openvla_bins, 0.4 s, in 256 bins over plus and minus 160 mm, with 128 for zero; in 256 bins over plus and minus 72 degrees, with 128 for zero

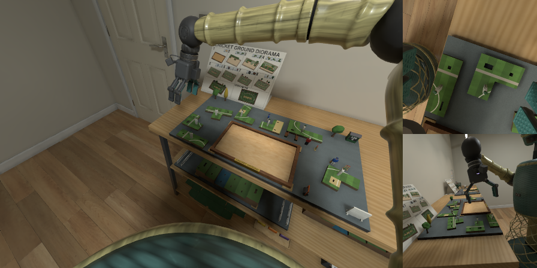R -74 -153 639, -19 75 63, 50 -48 72, 112. Base. Head 19 44. Camera 507, 0 -72 -69

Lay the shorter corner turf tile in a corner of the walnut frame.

151 120 137 133 139 119 255 128 128 128 128 128
